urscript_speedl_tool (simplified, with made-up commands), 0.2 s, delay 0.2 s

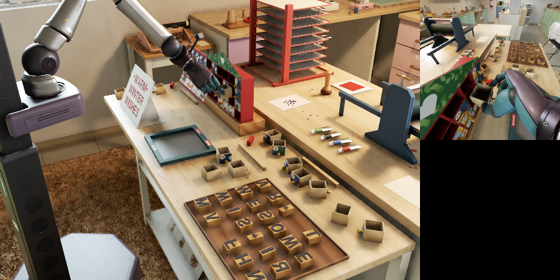R 16 616 1493, 55 79 25, 42 0 -91, 25, tips 15 19 124, 15 73 125, 6 45 63, -10 42 56, -22 42 51. Base. Camera 788, -1 49 87, 100 3 0

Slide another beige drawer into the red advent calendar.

speedl(in_tool([0.011, 0.001, 0.008, 0.12, 0.04, -0.06]), a=5)
rq_move(229)
set_thumb([0.000, 0.000, 0.000])
set_index([0.000, 0.000, 0.000])
set_middle([0.000, 0.000, 0.000])
set_ring([0.000, 0.000, 0.000])
set_little([0.000, 0.000, 0.000])
set_base([0.000, 0.000, 0.00])
